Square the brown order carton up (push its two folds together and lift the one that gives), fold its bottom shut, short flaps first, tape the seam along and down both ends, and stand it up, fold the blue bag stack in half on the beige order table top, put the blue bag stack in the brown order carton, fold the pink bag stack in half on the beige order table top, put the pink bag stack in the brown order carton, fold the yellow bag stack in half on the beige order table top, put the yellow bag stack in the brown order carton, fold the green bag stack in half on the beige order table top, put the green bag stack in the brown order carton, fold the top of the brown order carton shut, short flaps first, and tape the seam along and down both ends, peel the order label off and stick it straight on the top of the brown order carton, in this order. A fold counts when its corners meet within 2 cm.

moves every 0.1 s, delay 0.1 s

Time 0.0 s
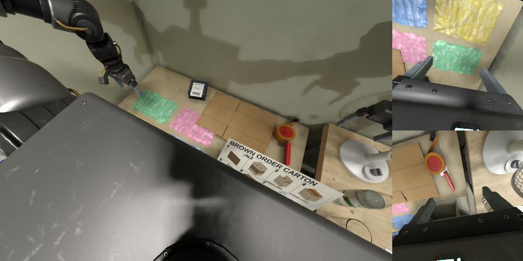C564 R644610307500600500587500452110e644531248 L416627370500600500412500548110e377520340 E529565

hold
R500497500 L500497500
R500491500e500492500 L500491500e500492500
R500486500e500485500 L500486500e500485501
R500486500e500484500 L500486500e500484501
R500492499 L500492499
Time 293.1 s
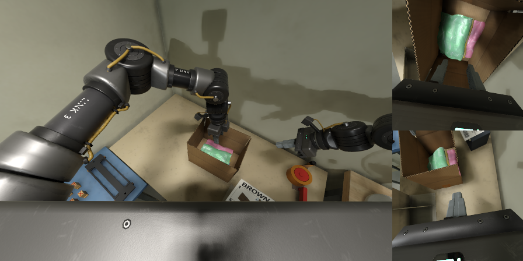C555 R586628324450582529550500587000e656553257 L523631337516598493542500591058e453541336 E500556

L481484504499468501535
L480497505499466501500
R497502500 L480502505499465501500
R485511496501500502500 L480505505499466501500
R471521492502500504500 L480508504500466501500e486505502
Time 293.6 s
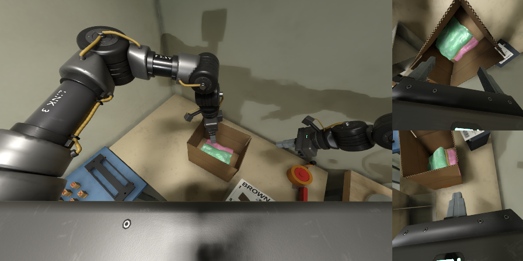C555 R586629324450582529550500587000e656553258 L514625339517599501486501599100e443542337 E500556

R463527489503500504500 L478510504500466501500e488498501
R462526489503500504500 L477512504499466501500e489500501
R463526489503500505500 L476514505499466501500e490506501
R465525490503500505500 L478515504499468501500
R477517493 L486509502500480501500
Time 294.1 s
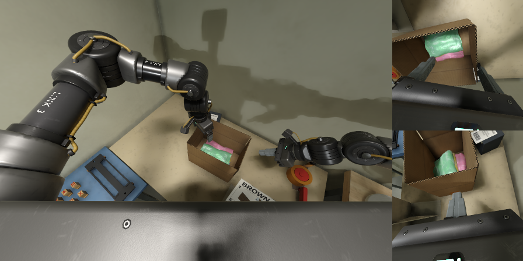C555 R567642319444576532550500587000e653562267 L502631342511599509432501573100e437544338 E500556

L495503500500492501500
hold
L501499499500500500500
hold
hold
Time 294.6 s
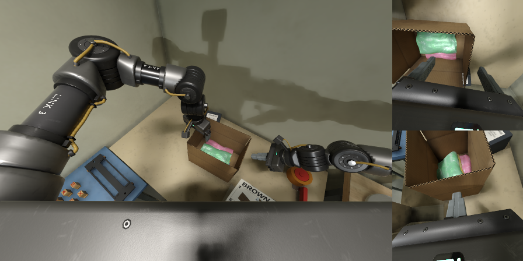C555 R563645318442575533550500587000e653564268 L500632342509599511423500564100e436545338 E500556

L499500501
L499499501
hold
hold
L500500500
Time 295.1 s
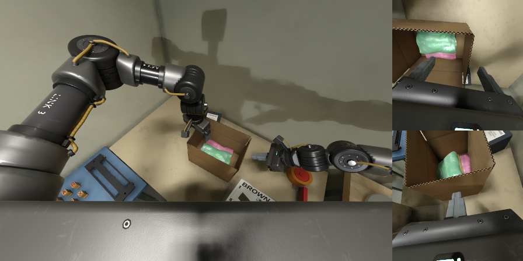C555 R563645318442575533550500587000e653564268 L500632342509599510423501564100e436545338 E500556

hold
R498500501e499499504 L500508500
R494500503e498501508 L501523499
R491499505e497502511 L502531499
R491500506 L501530499
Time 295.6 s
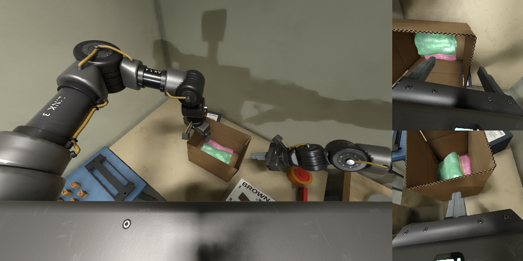C555 R561645319442575533550500587000e652564271 L500639342509599510423501564100e437550338 E500556

R491501506 L504521498
R490503505 L508512495
R488503506 L512506492
R484503508 L515504490
R480505512 L517504490
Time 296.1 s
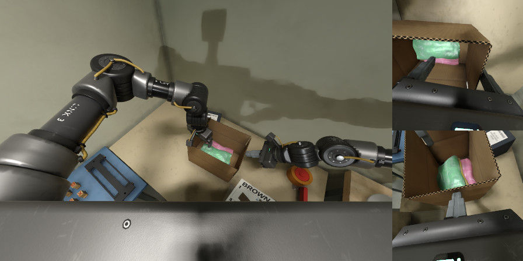C555 R556646323442575533550500587000e649567278 L505646340509599511423500564100e442555338 E500556

R476509514 L518506490
R476515514 L519509489
R480521512 L519511489
R485525508 L519513489e520508495
R492525505 L517516490
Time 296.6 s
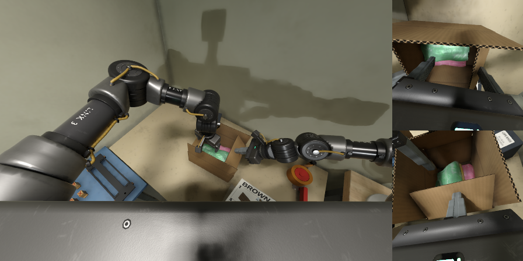C555 R545653329442574534550500587000e642575289 L513650335509599511423499564100e453559336 E500556

R497523501 L516518491
R501520500 L514521492
R502515499 L512521493
L509522494
R505495498500493498500 L506517497
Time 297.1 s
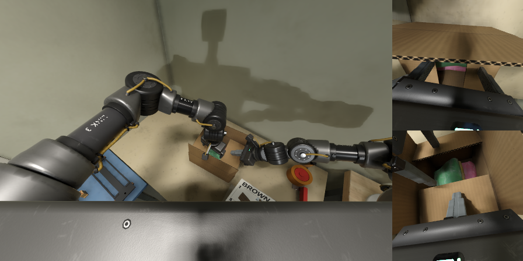C555 R544661329442574533550500587000e639580290 L519660331509599511423499564100e459566333 E500556

R512479497501482494500e506472507 L503509498
R517466498502473491500e507459511
R519463500503469489500 L501502499
R516466502502468489500
R512470507502468489500
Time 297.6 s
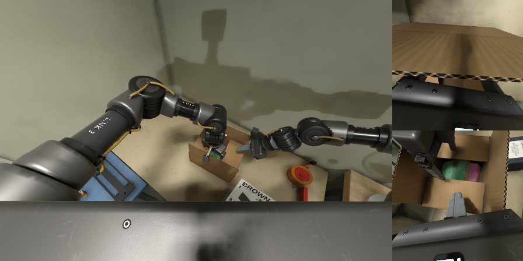C555 R551646329444582511508492599000e641563295 L520662331509599511423500564100e459568333 E500556

R509474511502468489500
R506477515502469490500
R504480517502469490500e472470537
R503483518502468489500e466471539
R501488520503468489500e461475538
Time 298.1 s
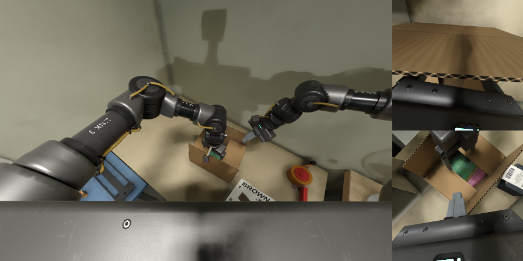C555 R554636336460591488453491588000e630550311 L520662331509599511423500564100e459568332 E500556

R499495522503469489500e457481537 L500502499500500500500
R498499525503469489500e453483536
R497503525502469489500e448483535
R497503521502475492500 L500502499
R498501512501487496500
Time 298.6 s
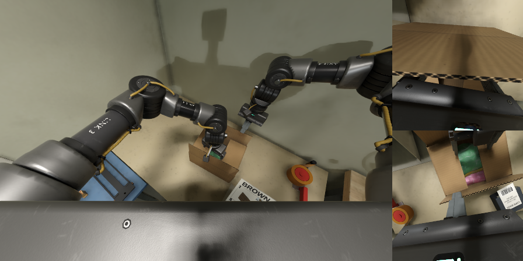C555 R553635348485596477415499552000e607542327 L520662331509599511423500564100e460568332 E500556

R501502502
hold
R501500499
hold
hold
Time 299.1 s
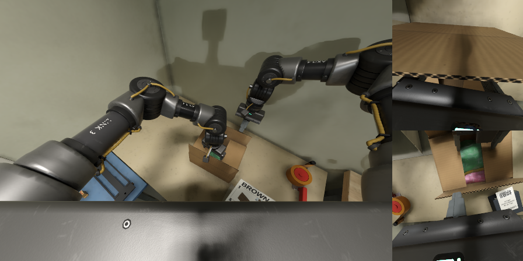C555 R553635348487596477413500550000e605542328 L520663331509599511423500564100e459568332 E500556

R503507498
R507514495
R504513491500501500500
R496505487
R492505483500500499500
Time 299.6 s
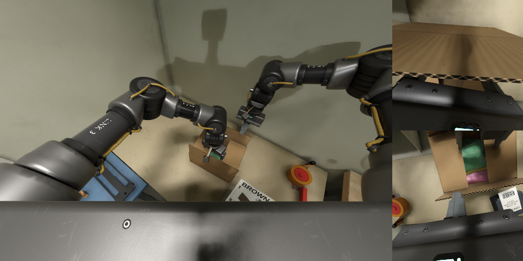C555 R554639346486597478414499550000e607544328 L520663331509599511423500564100e460568332 E500556

R491507482499500499500
R490511480495500502500
R488515477491500505500
R489519478487500508500
R490523479484500509500
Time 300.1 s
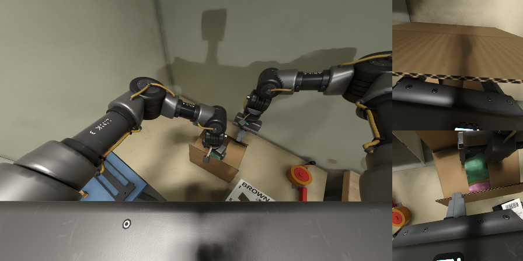C555 R548643336481593468414500550000e607550328 L520663331509599511423500564100e460568332 E500556

R491529482483500509500
R492535484483500509500
R495536489482500510500 L500502500
R497533493482500511500
R501522498482500510500
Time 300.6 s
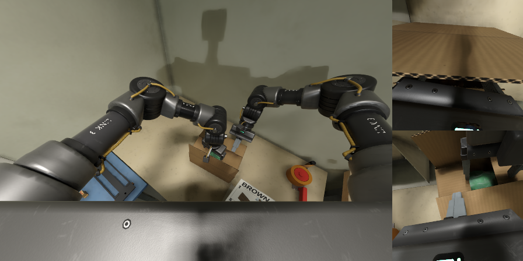C555 R544658329466573441414500550000e599567330 L520663331509599511423500564100e460568332 E500556

R504510503484500509500
R510502512489500506500
R516500520e471501509
R519500524502500499500e483495507
R518502522507500496500
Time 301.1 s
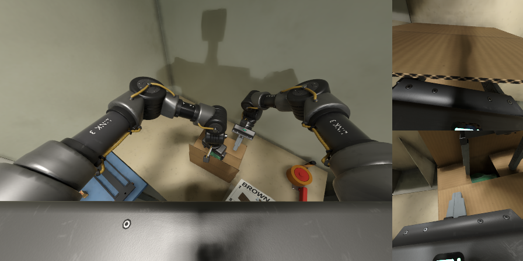C555 R550659335460560431414501550000e584570334 L520662331509599511423500564100e460568332 E500556

R511505514512499493500 L499502500
R503507505514499492500
R501505502511500494500
hold
R501503503
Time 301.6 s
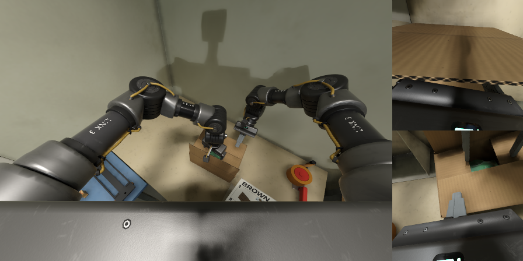C555 R552660339466574441413500550000e593566333 L520662331509599511423500564100e459568333 E500556

hold
L501499500500502500460
R501503502 L508483499500507499460
L516465497501513497460
L519455493502518495460e501465505
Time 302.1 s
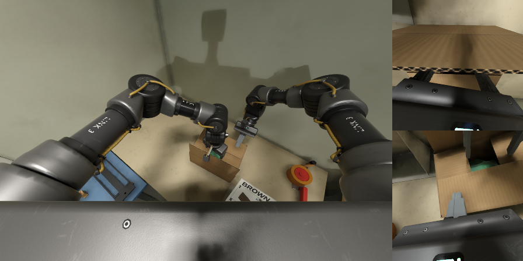C555 R552660338466573441413500550000e593566333 L523655330512599511429501571071e460564333 E500556

L517456488502523494469
L513461485503526494500
L510466483503528493500
L509474480503528493500
L508482478502528493500
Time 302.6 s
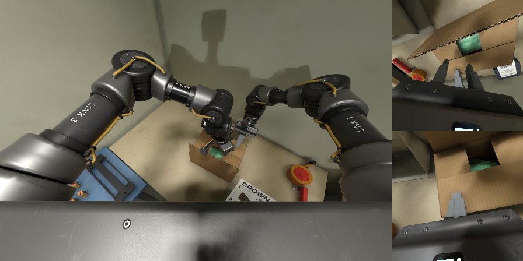C555 R552660339466574441413500550000e593566333 L530636322528596507468502595040e456550336 E500556

L508493473502528493500
L507502472502527493500
L505512481502517495500e498510500
L503515495501507498500e499511500
L504512506e500508500
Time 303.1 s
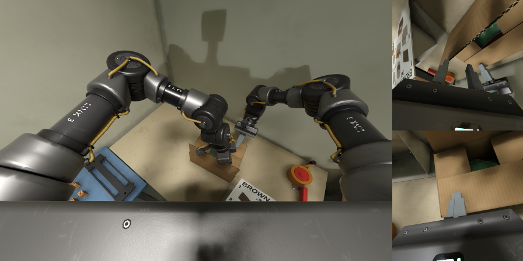C555 R552660339466574441413500550000e593566333 L533637312538593499503499600040e454553336 E500556

L507507513
L509507517
L510508519
L511511521
L513515524
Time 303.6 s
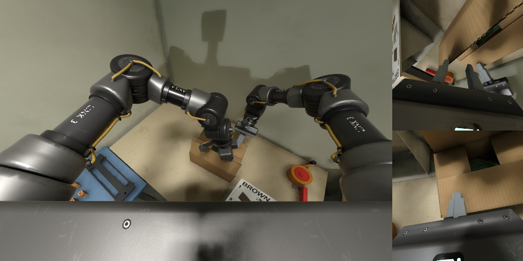C555 R553660339466574442413500550000e593566333 L537639319538593498504500600040e455555336 E500556

L512519523
L511523521
L510529520501499502500
L510533519501499504500
L507535513501499506500e524516489
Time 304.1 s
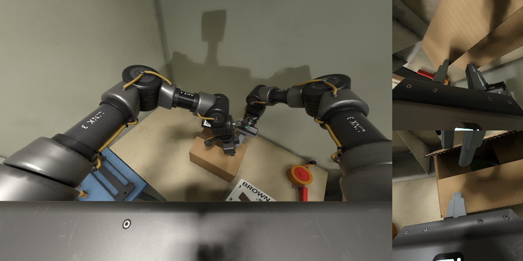C555 R553660339466574441413500550000e593566333 L543650329536593498504500600040e461562333 E500556

L504534507501499505500e520514490
L499526499
L495517493
L494508494500500501500
hold
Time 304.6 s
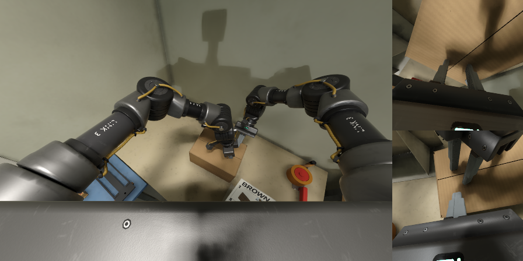C555 R552660339466574441413500550000e593566333 L543661328532595499503500600040e465568331 E500556

L498504498
hold
R503500504502500499540
R510485514507501497540
R519470522512501494540 L499504499
R527470514520501491534
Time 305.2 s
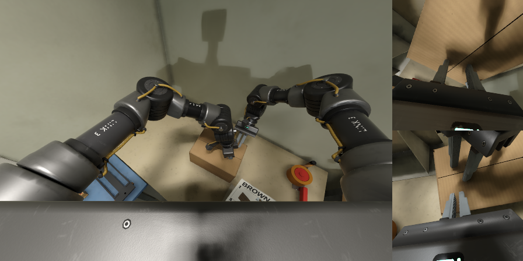C555 R555656342468578446414499551023e598560331 L542661328532595499503500600040e465567330 E500556

R532481500527502488500
R534488492531502487500
R535489490532502487500
R538493485532502487500
R543498479531501489500
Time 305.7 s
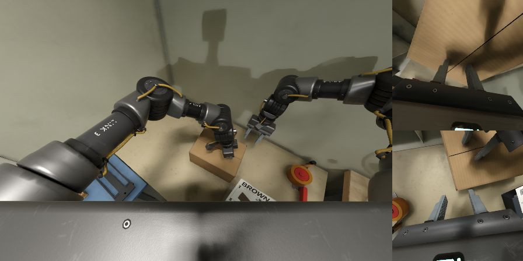C555 R572647341486599492415492551050e627548313 L542661328531595499503500600040e465567331 E500556

R547506471526500492500e547505446
R549514465520499495500
R549520462515498497500
R547524460513497498500
R547525460512497499500
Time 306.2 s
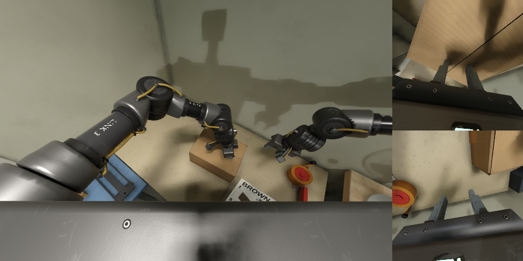C555 R596653325496595530413482546050e650555279 L542660328531595499503500600040e465567331 E500556

R547524460511498499500
R549524460510498497500
R549525461510499494500
R550526461508501489500
R551528460506503485500
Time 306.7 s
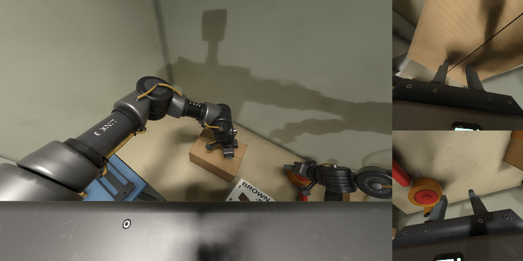C555 R620665305501589546410481540050e657556248 L542660328531595499504500600040e465567331 E500556

R550529461504503483500e498516504 Le501502498
R547528463503503483500e496526507
R534521472502503487500
R518512483
hold
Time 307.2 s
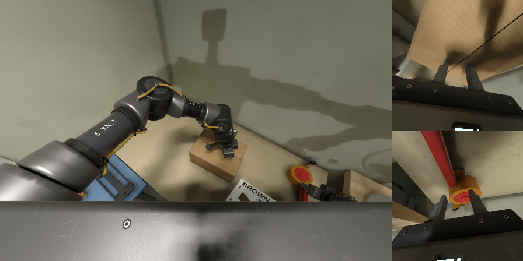C555 R641677288525583549410500544050e656563249 L542660328531595499503500600040e465567331 E500556

hold
hold
hold
R500502501
R499502502
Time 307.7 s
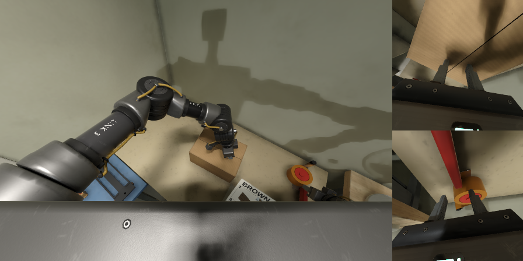C555 R641677288525583550410501544050e656563249 L542660328531595499503500600040e465567331 E500556

R499501502
hold
hold
R498512498
R496523496501501500500
